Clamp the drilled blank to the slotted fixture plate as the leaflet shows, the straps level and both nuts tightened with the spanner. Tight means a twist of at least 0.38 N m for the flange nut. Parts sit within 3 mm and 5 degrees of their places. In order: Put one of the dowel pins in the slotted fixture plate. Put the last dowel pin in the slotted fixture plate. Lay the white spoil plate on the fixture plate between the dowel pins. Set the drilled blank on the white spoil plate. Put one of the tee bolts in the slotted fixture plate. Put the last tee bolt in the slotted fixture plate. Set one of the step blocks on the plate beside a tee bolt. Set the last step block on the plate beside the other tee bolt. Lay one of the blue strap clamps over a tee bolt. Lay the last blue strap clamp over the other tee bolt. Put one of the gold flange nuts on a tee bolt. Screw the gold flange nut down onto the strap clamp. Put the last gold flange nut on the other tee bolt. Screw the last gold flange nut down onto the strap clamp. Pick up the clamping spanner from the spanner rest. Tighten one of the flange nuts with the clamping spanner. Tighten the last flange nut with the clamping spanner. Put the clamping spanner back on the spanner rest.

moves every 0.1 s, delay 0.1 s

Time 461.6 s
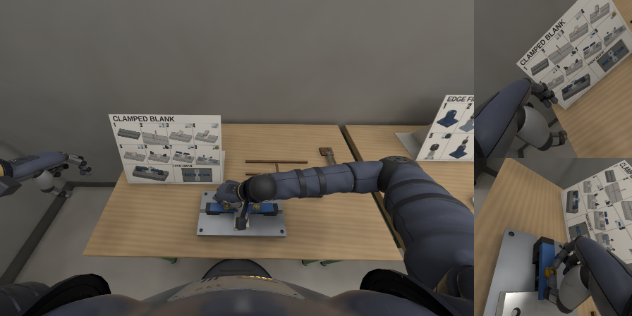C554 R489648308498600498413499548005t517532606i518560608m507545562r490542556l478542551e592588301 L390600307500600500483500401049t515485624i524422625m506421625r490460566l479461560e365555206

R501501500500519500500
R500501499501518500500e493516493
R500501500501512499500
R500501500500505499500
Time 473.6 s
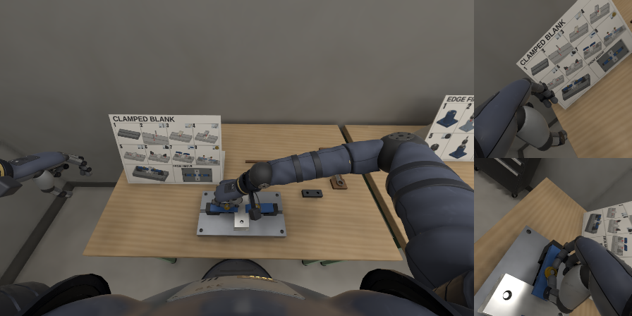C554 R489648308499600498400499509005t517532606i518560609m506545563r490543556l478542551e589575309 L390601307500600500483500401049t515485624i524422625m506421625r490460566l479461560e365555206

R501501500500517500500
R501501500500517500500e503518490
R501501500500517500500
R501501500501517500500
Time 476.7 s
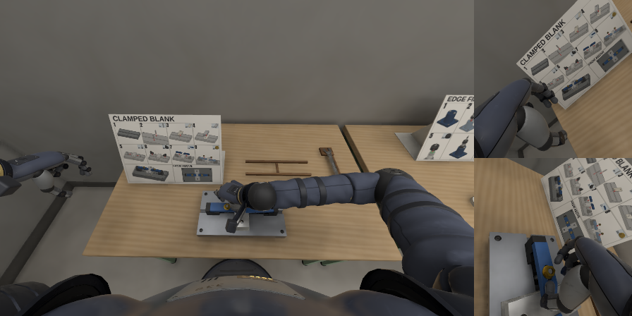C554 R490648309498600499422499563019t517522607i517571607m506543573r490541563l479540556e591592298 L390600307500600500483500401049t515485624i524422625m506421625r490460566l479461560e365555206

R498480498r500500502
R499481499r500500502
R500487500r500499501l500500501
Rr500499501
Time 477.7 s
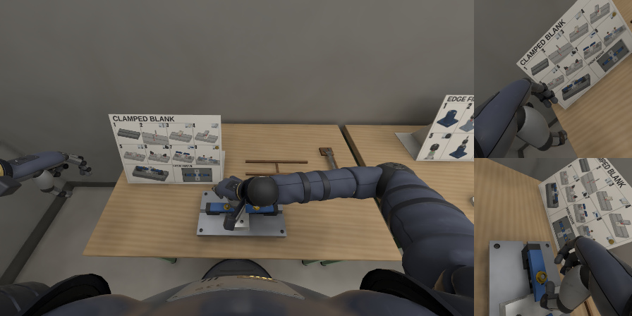C554 R489639308498600499422499563020t517522608i517572609m506543575r490540566l479539560e591590300 L390600307500600500483500401049t515485624i524422625m506421625r490460566l479461560e365555206

Rt501471515i503529513m499542547
Rt499472507i507523504m501555535
Rt498484501i503509500m501549517
Rt497493498i504504499m501528502
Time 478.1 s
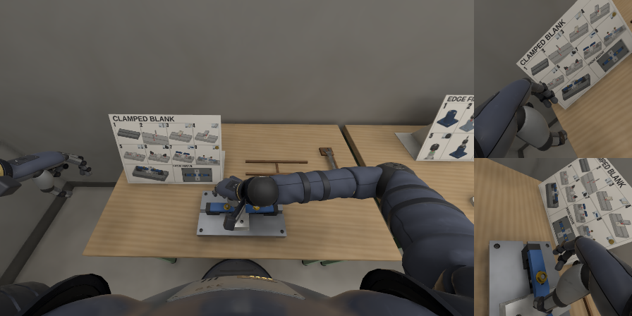C554 R489639308498600499422499563080t518495625i520602625m505578623r490540566l479539560e591590300 L390600307500600500483500401049t515485624i524422625m506421625r490460566l479461560e365555206

hold
hold
R502498501t500501500i501499500m500499500
R513487506500505500500t500514501i500487501m500490500
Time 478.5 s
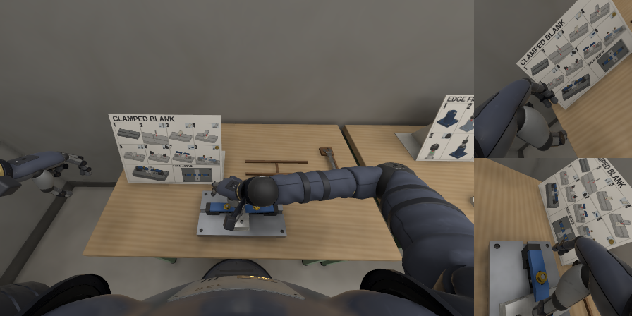C554 R489639308497600499422499563096t515488623i524605624m506606625r490540566l479539560e591589300 L390600307500600500483500401049t515485624i524422625m506421625r490460566l479461560e365555206

R526477512500511500500t500517501i500485501m500488500
R536479517500516499500t500515501i500487500m500488500e526484492
R541487518500521499500t500514500i500488500m500488500e527487488
R543493519501526500500t500515500i500488500m500488500
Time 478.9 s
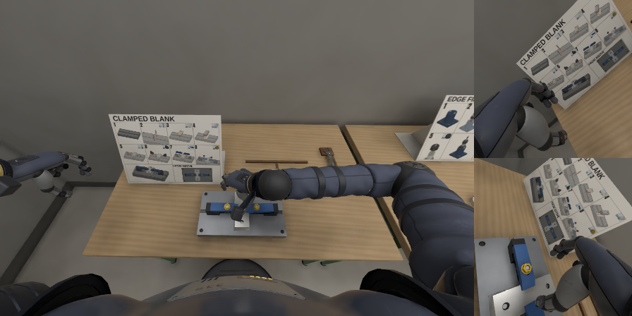C554 R501632314498600499435499576071t515505624i524590625m506593625r490540566l479539560e601584296 L390600307501600500483500401049t515485624i524422625m506421625r490460566l479461560e365555206

R543496520501529499500t500514500i500487500m500488500
R545498522501531499500t500511500i500488500m500488500
R548500523501532499500t500502500i500495500m500488500
R550501523500532499500t500501500i500495500m500495500e517493486
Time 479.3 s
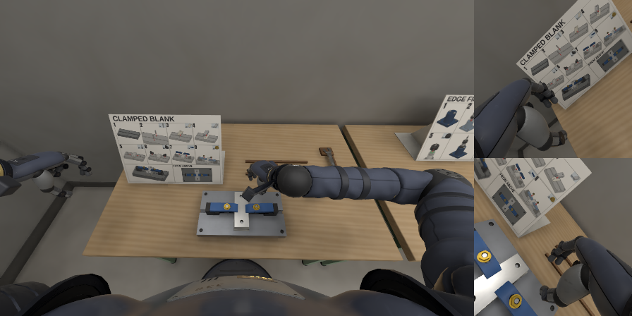C554 R521630323498600502474498596039t515521624i524574625m506577625r490540566l479539560e610583288 L390600307501600500483500401049t515485624i524422625m506421625r490460566l479461560e365555206

R550500523500531499500t500502500i500497500m500495500
R550500524501531499500t500508499i499495499m500497499r500500499l500500499
R549501523501531499500t500502500i500499500m500497500r500501500l500500499
R549500523500531499500t501509498i500495499m500495499r500500499
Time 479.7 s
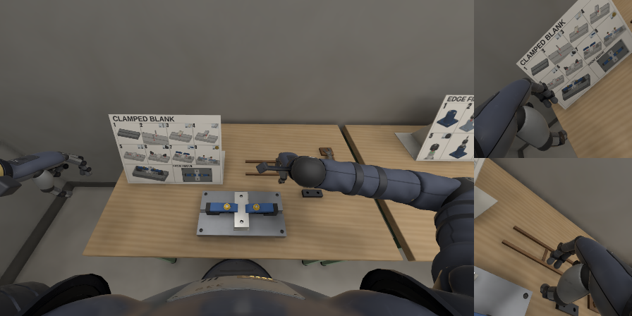C554 R542630333499600503520498598030t515525624i523569625m506571625r490540566l479539559e616581283 L390600307500600500483500401049t515485624i524422625m506421625r490460566l479461560e365555206

R549500524500532499500t500498501i500501501m500500501r500500501l500500501e505494498
R550500524500532498500
R549499524500531498500
R549500523500531499500t500498500
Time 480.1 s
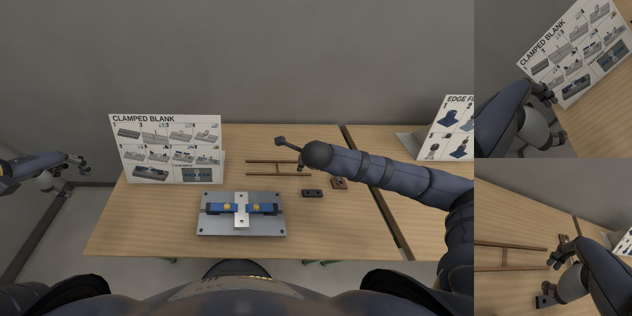C554 R561630342502600502558497581029t515525624i523569626m506569625r490540566l479539560e617579282 L390600307500600500483500401049t515485624i524422625m506421625r490460566l479461560e365555206

R548501523500531499500r500500499
R546504522500531498500e494500508
R544507521500530498500e492501510
R544514521500527499500e492503508
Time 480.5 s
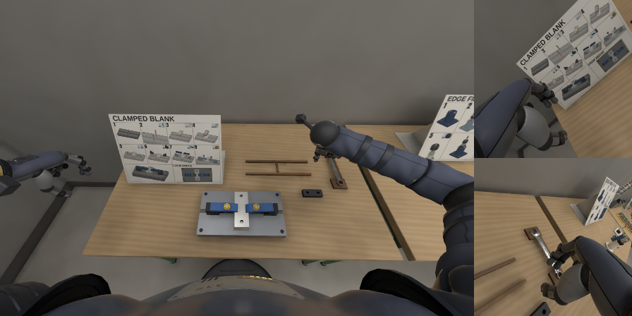C554 R582631351503600501589497546032t515523624i523570626m506570626r490540566l479539560e616579284 L390600307500600500483500401049t515485624i524422625m506421625r490460566l479461560e365555206

R544522521500522499500
R544531521501519499500
R540536518501516499500
R531532514500513499500
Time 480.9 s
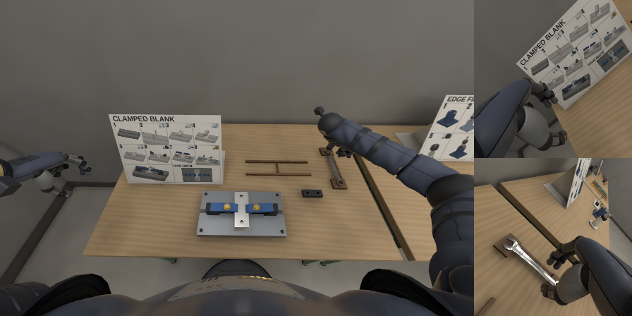C554 R604642361504600499599496509032t515523624i523570626m506570626r490540566l479539560e610583288 L390600307500600500483500401049t515485624i524422625m506421625r490460566l479461560e365555206

R520523510500509499500
R510511505501504499500
R503503501
hold
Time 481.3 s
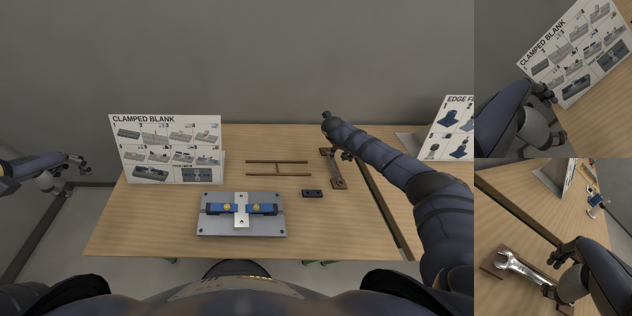C554 R611650364505600498600495498032t515523624i523570626m506570626r490540566l479539560e607585290 L390600307500600500483500401049t515485624i524422625m506421625r490460566l479461560e365555206

hold
R500512501
R500523501500500501500
R500524501
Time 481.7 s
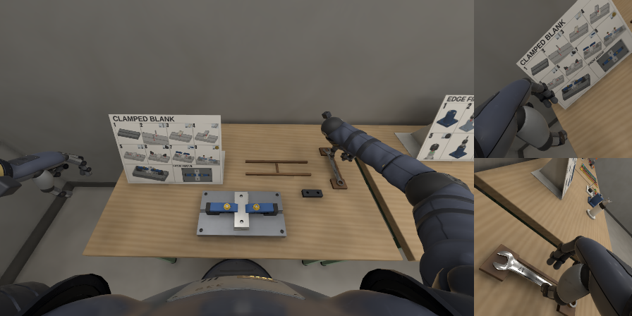C554 R611654365505600499600495498032t515523624i523570626m506570626r490540566l479539560e605587291 L390600307500600500483500401049t515485624i524422625m506421625r490460566l479461560e365555206

R501519500
R500516500
R500513499
R500508500
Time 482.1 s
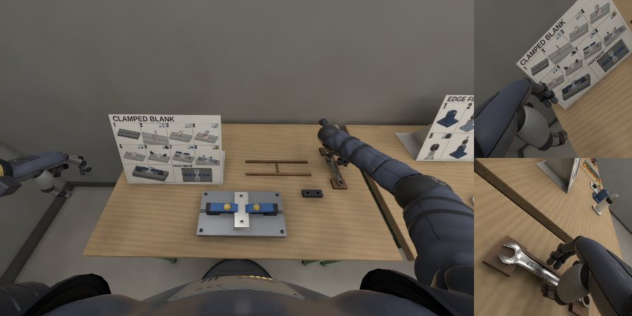C554 R611662365504600499600496498032t515523624i523570626m506570626r490540566l479539560e602590291 L390600307500600500483500401049t515485624i524422625m506421625r490460566l479461560e365555206

Re500498501
hold
hold
Rt500504500i500495500m500495500
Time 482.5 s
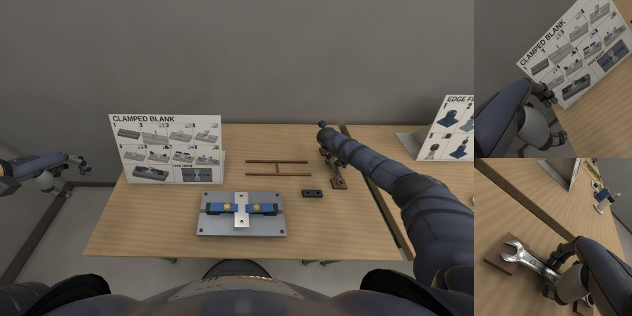C554 R611663365504600499600496498032t515523624i523570626m506570626r490540566l479539560e602589292 L390600307500600500483500401049t515485624i524422625m506421625r490460566l479461560e365555206

Rt500505500i500494500m500494500
Rt500505500i500493500m500494500
Rt500504500i500493500m500494500
Rt500504500i500494500m500494500
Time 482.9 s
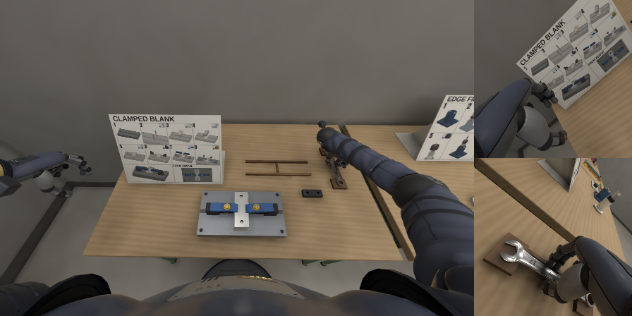C554 R611663365504600499600496498021t515528624i523564626m506564626r490540566l479539560e602589292 L390600307500600500483500401049t515485624i524422625m506421625r490460566l479461560e365555206

Rt500504500i500493499m500494499
Rt500502500i500499499m500494499
Rt500503499i500497499m500498499l500500499
Rt500509498i499496499m500497499r500500498l500500498
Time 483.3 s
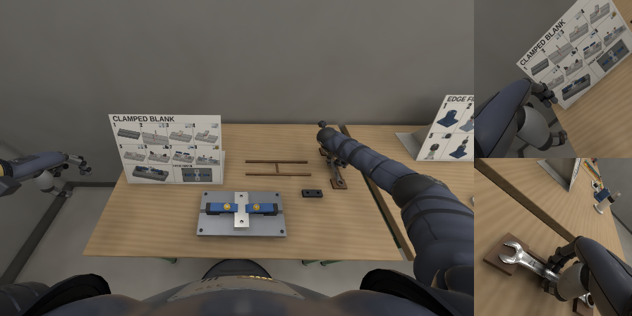C554 R611663365504600499600496498015t515529625i524560626m506559626r490540566l479539560e602589292 L390600307500600500483500401049t515485624i524422625m506421625r490460566l479461560e365555206

Rt501512497i499494499m500496498r500500497l501500497
Ri499494498r500500497
Rt501512497i499493498m500494498r500500497l501501497
Rr500500497
Rr500500497l501500498
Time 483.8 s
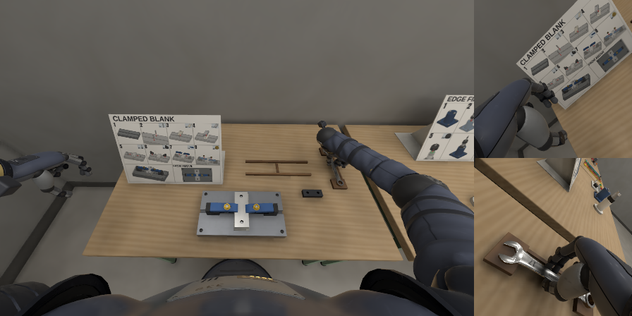C554 R611663365504600499600496498013t515530625i524559626m506559626r490540562l479540556e602589292 L390600307500600500483500401049t515485624i524422625m506421625r490460566l479461560e365555206

Rt501511497r500500497l500500498
Rt501514496i499493498m499494497l500500498
Rt502518494i499491497m499492496r500501498l500500498
Rt502519494i499490497r500501498l500501498
Rt502519494m500491496
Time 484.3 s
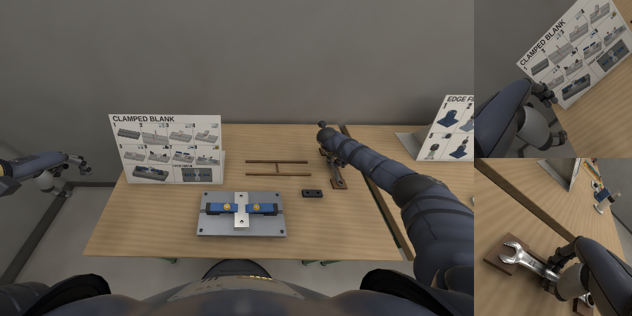C554 R611663365504600499600496498012t515531624i524558626m506559626r491540558l479540553e602589292 L390600307500600500483500401049t515485624i524422625m506421625r490460566l479461560e365555206

Ri498490496r499501498
hold
Rt502519494r499501499l500501499
hold
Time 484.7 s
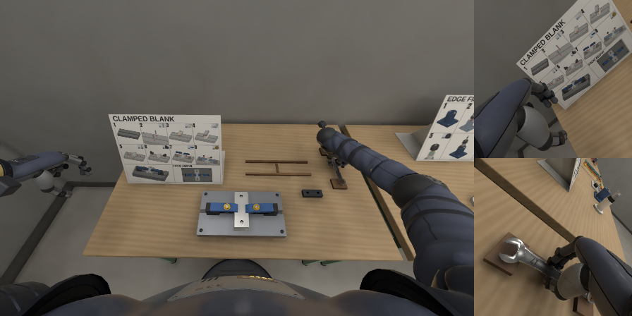C554 R611663365504600499600496498000t516543621i523552623m506552623r490541556l478541552e602589292 L390600307500600500483500401049t515485624i524422625m506421625r490460566l479461560e365555206

Rt500506498i499496499m499497499r500502499
hold
Rm500497499
Ri499497499
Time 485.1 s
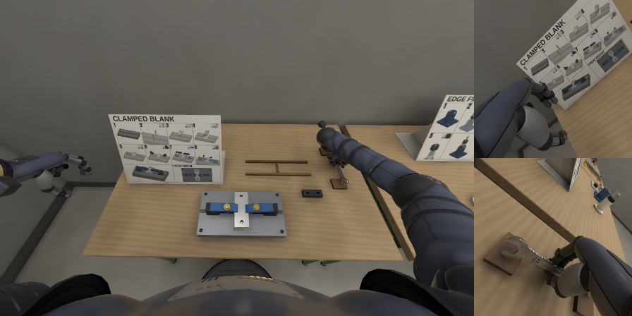C554 R611663365504600499600496498000t516543621i523552624m505551623r490543556l478542551e602589292 L390600307500600500483500401049t515485624i524422625m506421625r490460566l479461560e365555206

Rt500502500i500499500m500499500
Rt500499500i500501500m500501500r500499500
Rt500498500i500502500m500503500
Rt500497500i500503500m500504500
Rt500496500i500504500m500505500
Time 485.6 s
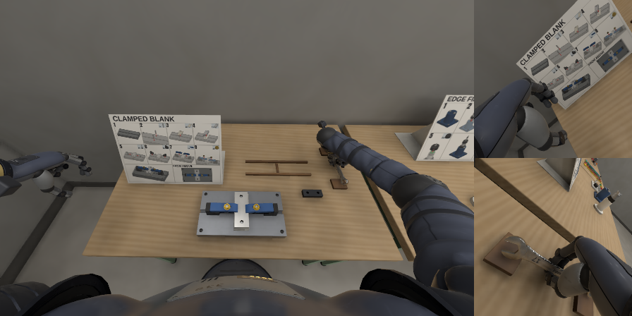C554 R611663365504600499600496498000t515541622i523553624m506553623r490542556l478542551e602589292 L390600307500600500483500401049t515485624i524422625m506421625r490460566l479461560e365555206

Rt500485502i501514501m500516501r500498503l500499504
Ri501514501m500514501r500499506l500499503
Rt500488502i501513501r500499505l501498506
Ri500508500l500499503
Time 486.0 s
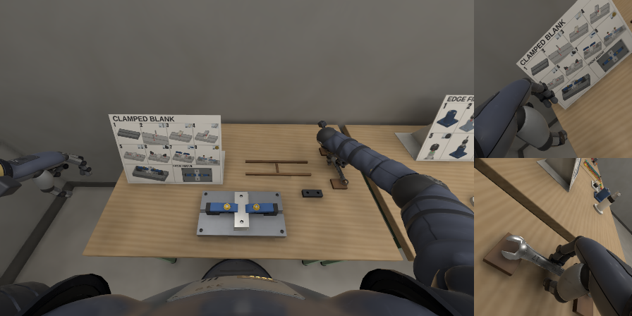C554 R611663365504600499600496498021t515530623i524565625m506567624r490541559l478541554e602589292 L390600307500600500483500401049t515485624i524422625m506421625r490460566l479461560e365555206

Ri500502500r500501504l500500503
Rt500498500m500501501l500500502
Ri500498500r500500502
Rr500500502
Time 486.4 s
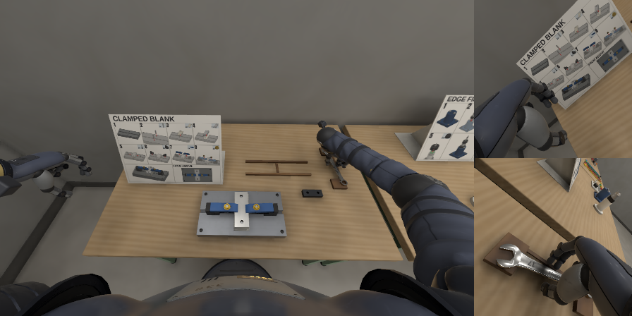C554 R611663365504600499600496498032t515524624i524571625m506571625r490541564l478540558e602589292 L390600307500600500483500401049t515485624i524422625m506421625r490460566l479461560e365555206

Rr500499501l501500501
hold
Rr500499501
R500499500l500499501
R500493500
R500487500
R500485500
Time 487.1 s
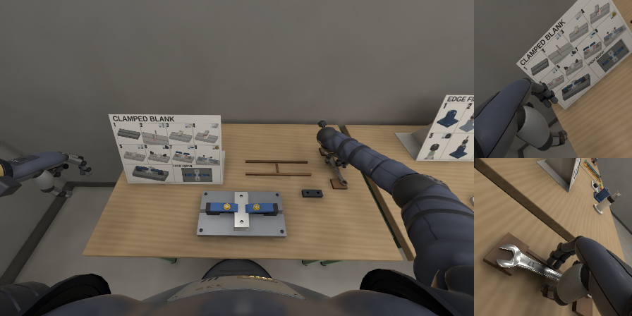C554 R611661365504600499600496498032t515523624i524570625m506571626r490540566l479539560e603588291 L390600307500600500483500401049t515485624i524422625m506421625r490460566l479461560e365555206

R500487500
R500492500
hold
hold
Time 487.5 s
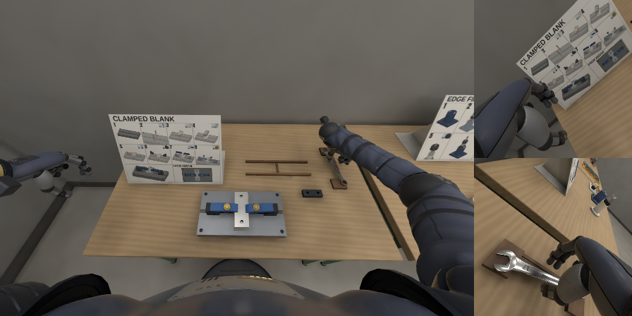C554 R611657365504600499600496498032t515523624i524570625m506571626r490540566l479539560e605587291 L390600307500600500483500401049t515485624i524422625m506421625r490460566l479461560e365555206

hold
R501507500500495500500
R502514500500490500500
R503515499500489500500
